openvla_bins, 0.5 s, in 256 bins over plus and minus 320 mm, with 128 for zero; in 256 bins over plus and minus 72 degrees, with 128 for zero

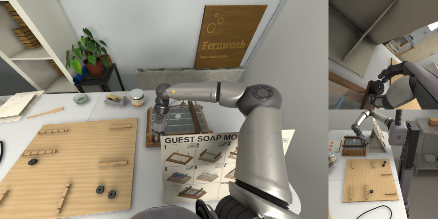R -14 116 509, 0 66 75, -26 72 -64, 37, tips 13 14 105, 20 63 106, 6 64 105, -9 35 52. Base. Head -6 49. Camera 563, 0 -66 -75

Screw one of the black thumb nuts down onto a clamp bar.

128 128 128 128 67 58 114 128 128 128 128 128 128 128 128 128 128 128 128 128 128 128 128 128
